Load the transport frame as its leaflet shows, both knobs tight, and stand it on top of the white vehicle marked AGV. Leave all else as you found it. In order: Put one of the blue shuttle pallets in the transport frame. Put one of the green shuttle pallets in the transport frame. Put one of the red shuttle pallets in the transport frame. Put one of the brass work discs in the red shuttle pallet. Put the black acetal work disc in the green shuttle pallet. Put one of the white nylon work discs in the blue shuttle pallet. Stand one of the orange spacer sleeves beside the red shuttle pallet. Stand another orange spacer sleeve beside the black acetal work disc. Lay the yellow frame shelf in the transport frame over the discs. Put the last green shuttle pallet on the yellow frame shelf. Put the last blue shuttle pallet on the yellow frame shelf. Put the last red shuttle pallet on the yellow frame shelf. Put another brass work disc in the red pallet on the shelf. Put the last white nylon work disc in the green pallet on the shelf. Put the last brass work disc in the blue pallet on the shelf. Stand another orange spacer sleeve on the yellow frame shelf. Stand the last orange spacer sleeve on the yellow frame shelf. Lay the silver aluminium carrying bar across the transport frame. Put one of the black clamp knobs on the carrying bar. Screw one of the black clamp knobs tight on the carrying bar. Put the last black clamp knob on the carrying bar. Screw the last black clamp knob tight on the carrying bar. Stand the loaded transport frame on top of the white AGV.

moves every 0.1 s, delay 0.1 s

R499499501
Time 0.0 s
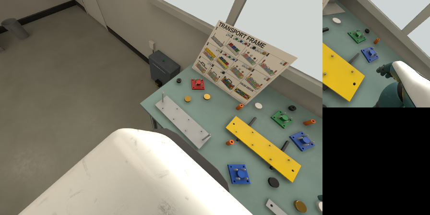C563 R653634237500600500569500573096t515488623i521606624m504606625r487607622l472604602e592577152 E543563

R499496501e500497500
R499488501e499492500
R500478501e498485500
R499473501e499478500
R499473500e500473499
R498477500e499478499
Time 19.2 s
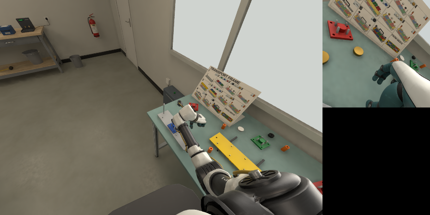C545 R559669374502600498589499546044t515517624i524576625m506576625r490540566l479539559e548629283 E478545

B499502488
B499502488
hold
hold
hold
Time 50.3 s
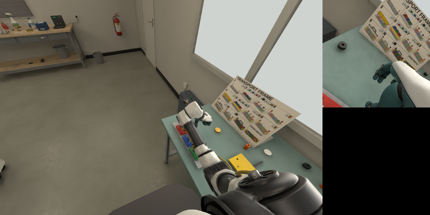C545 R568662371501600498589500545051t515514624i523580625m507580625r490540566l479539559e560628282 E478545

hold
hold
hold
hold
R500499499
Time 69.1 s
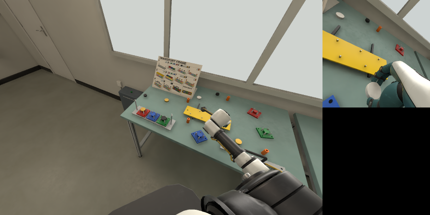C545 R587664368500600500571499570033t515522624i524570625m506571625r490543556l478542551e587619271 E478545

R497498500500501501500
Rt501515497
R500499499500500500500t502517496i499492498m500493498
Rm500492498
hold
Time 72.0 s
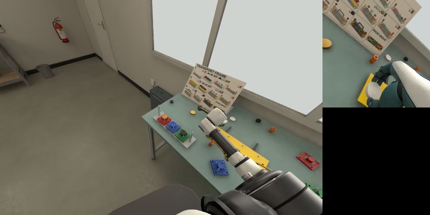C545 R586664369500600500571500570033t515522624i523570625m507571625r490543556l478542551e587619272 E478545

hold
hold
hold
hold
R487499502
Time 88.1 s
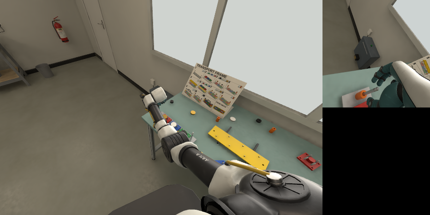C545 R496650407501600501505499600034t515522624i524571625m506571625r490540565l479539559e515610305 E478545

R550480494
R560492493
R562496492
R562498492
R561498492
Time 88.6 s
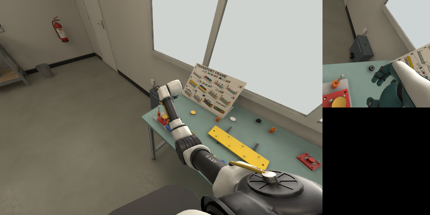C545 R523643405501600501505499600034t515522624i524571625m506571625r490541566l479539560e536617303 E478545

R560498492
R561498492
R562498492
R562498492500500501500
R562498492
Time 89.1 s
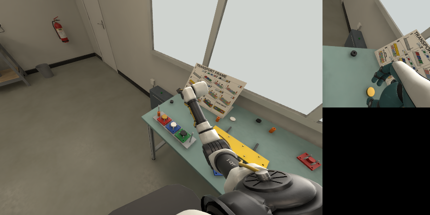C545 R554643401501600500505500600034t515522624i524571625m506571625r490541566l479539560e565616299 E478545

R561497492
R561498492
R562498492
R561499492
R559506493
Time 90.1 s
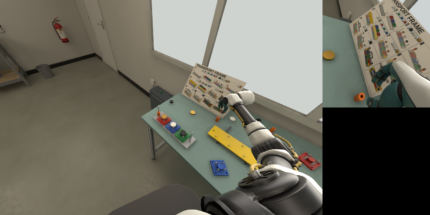C545 R606659396499600500505500600034t515522624i524571625m506571625r490541566l479539560e590604293 E478545

R498524500
R497510499
hold
hold
hold
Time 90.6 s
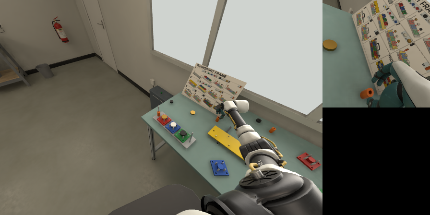C545 R607668396500600500505500600034t515522624i524571625m506571625r490541566l479539560e586606295 E478545

hold
R500508499
R500518498
R499520498499500500500
R499513499
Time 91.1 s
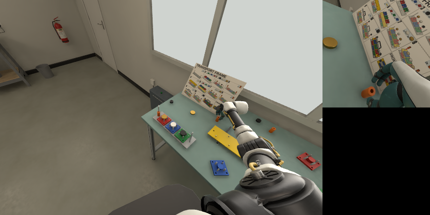C545 R607672396500600500505500600034t515522624i524571625m506571625r490541566l479539560e584607296 E478545

R499505499
hold
hold
hold
hold
hold
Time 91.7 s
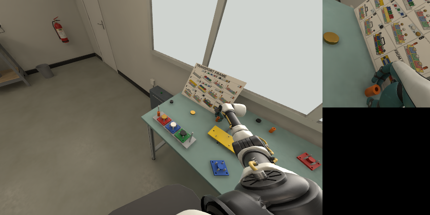C545 R607676396500600500505500600034t515522624i524571625m506571625r490541566l479539560e581607298 E478545

hold
R499497498
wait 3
Rt500511500i500490500m501489500
Rt500507499i500496499m500497499l500500499
Rt499503500i500496500m500497500l500501500
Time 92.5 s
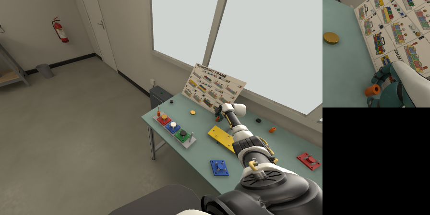C545 R607676396500600500505501600021t515529624i524565625m506565625r490541566l479539559e581607298 E478545

Rt499503500i500496500m500496500
Rt500501501i500496501m500497501
Rt500503500i500496500m500496500
Rt501503499i500497499
R498498498t501512496i499493497m500495497r500500498l500500498
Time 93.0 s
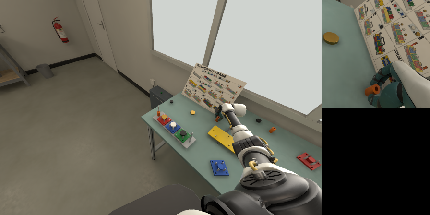C545 R607676396500600500505500600017t515530624i524562626m506562625r490541566l479540560e581607298 E478545

Rt502516495i499492497m500494497r500500497
Rt501514496l501500497
R499493498t502515496i498492498m500493498r500500497
R498484498t502516495r500500497l501501498
R490476497i498491497m499492497l500500498
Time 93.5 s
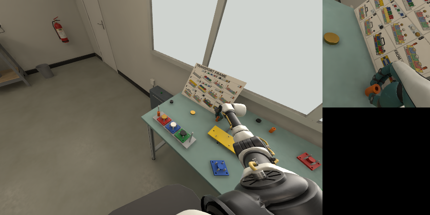C545 R607674396500600500505501600014t515532624i524561625m507562625r490540562l479540556e583607297 E478545

R475472493500501500500t501515495m499493497r500500497l500500498
R460472490500502500500t501513496i499491497l500500498
R450473488
R445474487500501500500t502515495r500501498l500501498
R444475487500502500500
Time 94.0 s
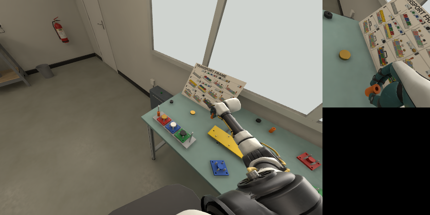C545 R587661392501600500507500600014t515532624i524561625m506561625r490541558l479540553e588611286 E478545

R444475488t502514496i498492498r500501498l500501498
R444474488
R445475488499501501500t502513496m500494498r499501499l500501499
R446476488499502501500t501512496i499493497
R452478490m500495498r499501499
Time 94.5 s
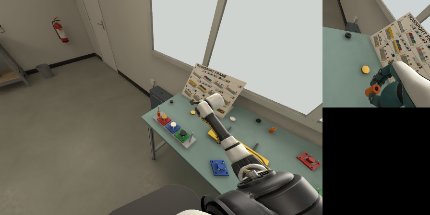C545 R560649385500600500511500599014t515532624i524561626m506561625r490542556l478542551e576620285 E478545

R461481492500501500500t501511497i499494498r500501499
R474487494
R487493497t502514496i499493498m500494498
hold
R500499499t502513496
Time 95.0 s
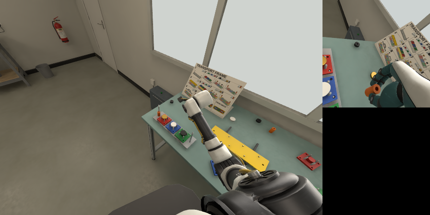C545 R549644383500600500512500599014t515532624i524561625m506562625r490543556l478542551e566624286 E478545

hold
Rt501512497m500494498
hold
Rt501511497i498494498m500495498
R499499500t501510497
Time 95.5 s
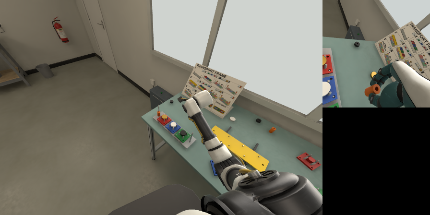C545 R549644383500600500512500599014t515532624i524561625m507562625r490543556l478542551e566624286 E478545

Rt501509497m499496498
Ri499495498
hold
Rt502512497i499494498m500496498
Rt502515496i499492498m500494498 B499501499
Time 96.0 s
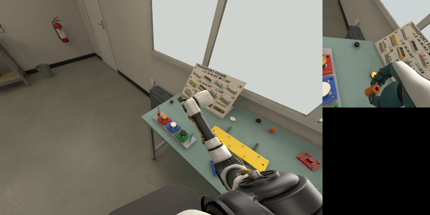C545 R549644383500600500511500599015t515532624i523561625m506561625r490543556l478542551e565624286 E478545

Rt502516495m500493497 B493505490
Ri499490497 B483514475
Rt501514495i499491497 B473523459
Rt501513496 B467529451
Rt501512497i498493498m500494498 B467529451
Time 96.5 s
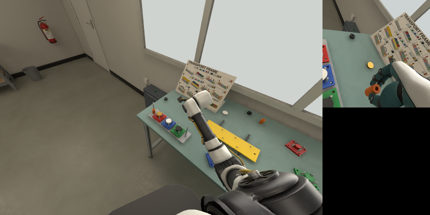C546 R548644381500600499512501599014t515532624i524560625m506561625r490543556l478542551e564624286 E478545

B473523460
Rt501512497m500495498 B484514475
Rt501511497i499494498
Rt501510497m500496498
Rt501509497i499495498
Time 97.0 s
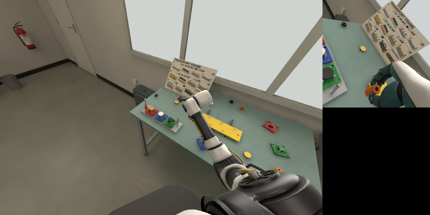C545 R549644385500600500512500599014t515532624i524561625m506561625r490543556l478542551e565624288 E478545

Rt501508498m500496499
hold
Rt502511497i499494499
Rt502512497m500495498
hold
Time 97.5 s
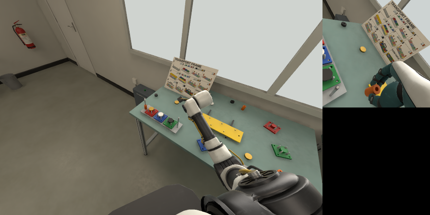C545 R548644383500600500511500599015t515532624i524561626m506561625r490543556l478542551e565624287 E478545

Rt501510497m500496498
Rt501508497i499495498
R497498499t501507498m500497499
R489495496t501506498i499496498r500500501
R478491494500501500500t501509498i499495499m499496499
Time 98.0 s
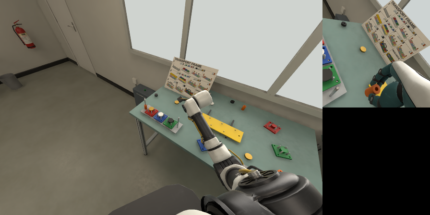C545 R547644383500600500512500599015t515531624i524561625m507562625r490543556l478542551e563625286 E478545

R466488492t501512497i499494498m499495498
R459487491500501500500t501513496i499493498r500501500
R463489492500501500500
R472491494t501511497i499494498
R485494496r500500499
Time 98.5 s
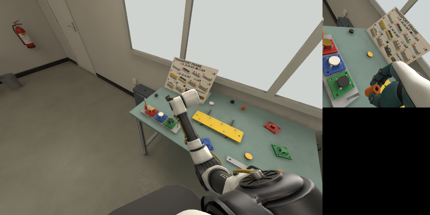C545 R532639380500600500513500599014t515532624i524561626m506561625r490543556l478542551e548628286 E478545

Rt501510497
hold
hold
hold
R498507498501500499500
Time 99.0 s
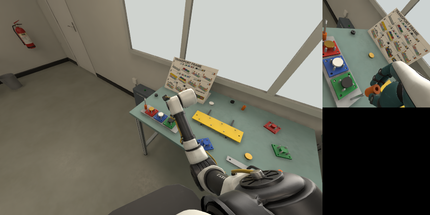C545 R530639379500600500513500599014t515532624i524560625m506561625r490543556l478542551e543628287 E478545

R498515497502500499500
R498518497502500499500
R500513498
R500512498
R500513499
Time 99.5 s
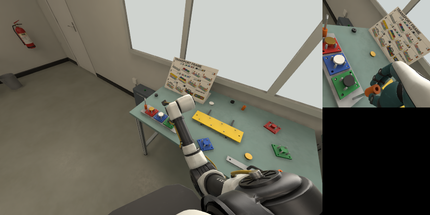C545 R530646379501600502513498599014t515532624i524560625m506561625r490543556l478542551e543630282 E478545

R499517499
R499522499
R499526499
R499526499
R499526499
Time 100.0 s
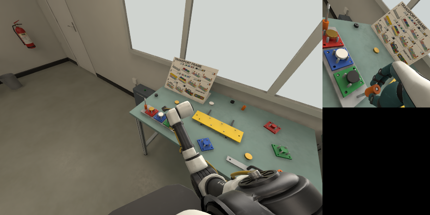C545 R529658379501600502513498599014t515532624i524560625m506561625r490543556l478542551e543632278 E478545

R499526499
R499526499
R499525499
R499520499
R500514499
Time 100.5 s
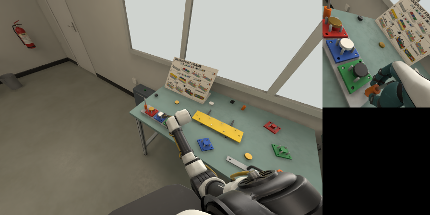C545 R529672379501600502513498599014t515532624i524560625m506561625r490543556l478542551e542633276 E478545

R500507498
hold
R499499499
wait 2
Rt501506499i500497499m500497499
Rt500501500i500500501m500499500
Rt500498500i500502500m500502500
Rt500496500i500504500m500504500
Rt500493500i500509499m500508500r500499502l500499501
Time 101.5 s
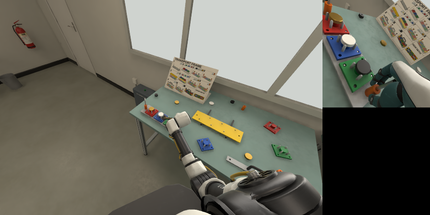C545 R529674379501600502513498599019t514529624i524563626m506563625r490543556l478542551e542633275 E478545

Rr500497503l501498505
Rr500498506l500499503
Rt501499500i500501500r500499504l501499506
R499494499l500499504
R499489499r500500502
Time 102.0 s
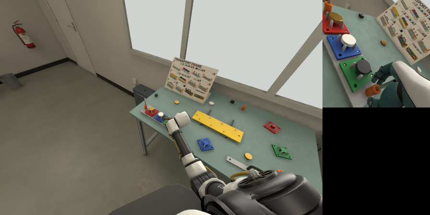C545 R529674379501600502513498599031t515524624i524570625m506570625r490541562l479540557e542633275 E478545

R499480500r500500502
R500471500r500500502l501500501
R500462500r500500502l501500501
R500456499r500500502
R499457499r500500502
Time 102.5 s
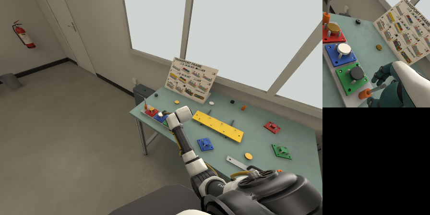C545 R530659379501600502513498599031t515524624i524570625m506570625r490540565l479539559e543632278 E478545

R499463499
R499475499
R499487499
hold
hold
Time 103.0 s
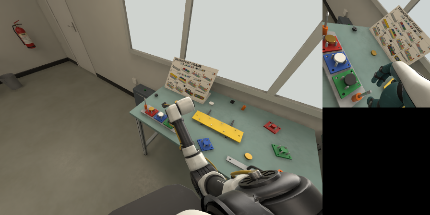C545 R529648379501600502513498599031t515524624i524570625m506570625r490540566l479539559e543631281 E478545

hold
Rt500499501i500502501
Rt500492502i500511502m500506501r499500503l500499501
Rt500479502i499523502m500518502r499501525l501497514
Rt500472500i497527500m499524502r497526551l499509538
Rt500473497i497524497m498527500r495556551l494540547
Rm498520498r498563529l491561530
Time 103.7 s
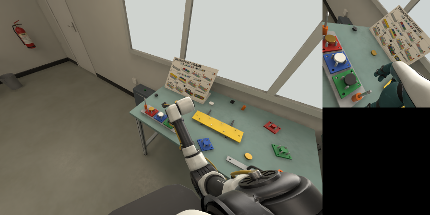C545 R529648379501600502513498599086t515496625i522599626m505594628r487563616l478548598e543631281 E478545

Rt500492498i499507498l494552507
Rr502518498l499526495
Rr501506499l501511494
R505500500500502500500l500507496
R516504501500504501500
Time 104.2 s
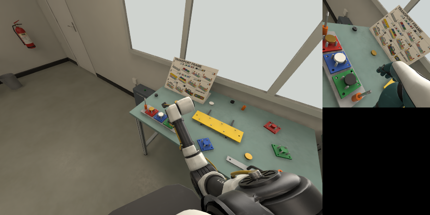C545 R530649379501600502514498599096t515488623i521606624m504606626r488607622l473601604e543631281 E478545

R531509502500506501500l499504498
R545514503501509501500
R554516503501511501500
R558518503500512502500
R559517504501513502500
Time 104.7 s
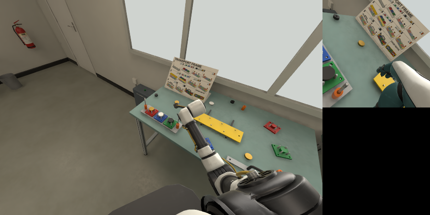C545 R553656381499600502530498595096t515488623i521606624m504606626r488607622l472604602e564627280 E478545

R559518504501513501500
R560518504501513501500
R559518504501512501500
R558517504501512501500
R556517504501512501500
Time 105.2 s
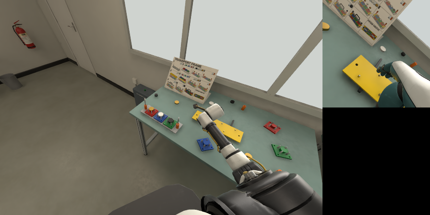C545 R583666383496600504550499587096t515488623i521606624m504606626r488607622l472604602e582619279 E478545

R550514503501511501500
R538511502501508501500
R524506501501505500500
hold
R501499499
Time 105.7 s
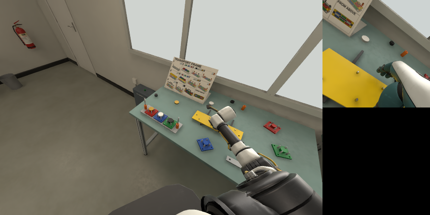C545 R600672385495600506560498580096t515488623i521606624m504606626r488607622l472604602e586615281 E478545

hold
hold
hold
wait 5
R499506500
R499514500
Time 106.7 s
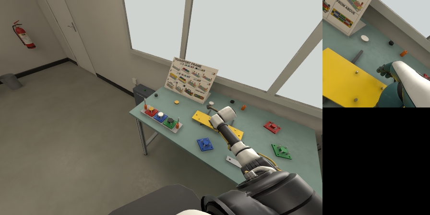C545 R600672385496600506560498580096t515488623i521606624m504606626r488607622l472604602e586616281 E478545

R499518500
R499516500
R499512499
R499508499
hold
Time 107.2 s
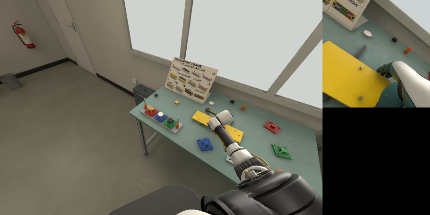C545 R600681385496600505560498580096t515488623i521606624m504606626r488607622l472604602e581618282 E478545

R499500499
hold
hold
Ri501499500
Rt500505502m500495500r500495500l500497502
hold
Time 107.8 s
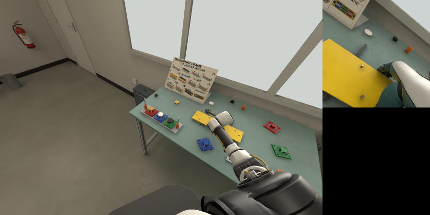C545 R600681385496600506560498580096t515488623i521606624m504606625r488606622l472604603e581618283 E478545

Rt500501500l500497502
Rm500495500r500501500l500496502
Rt500507502i499491502m500498500r500499500l501496502
Rt500521505i499485504m500495501r500498500
Rt501535504i499480504m500492501r500496501
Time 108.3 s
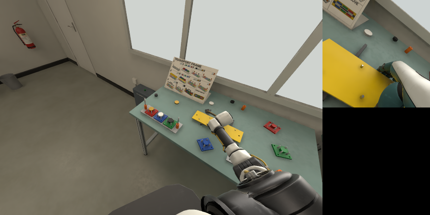C545 R600681385496600506560498580096t515489623i521603624m504602625r488603622l472598606e581618283 E478545

Rt501538504i499480504m500491501r500496501
Rt501538503i499478503m500490500r500495501l500498501
Ri499477503m500489500
hold
hold
hold
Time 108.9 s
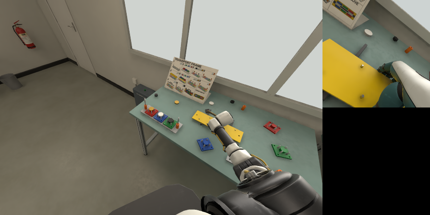C545 R600681385495600505560499580096t515491624i521603624m504601625r487603622l473596607e581618283 E478545

R499495500
R499491500
R499487500
R499485499
R499488499
hold
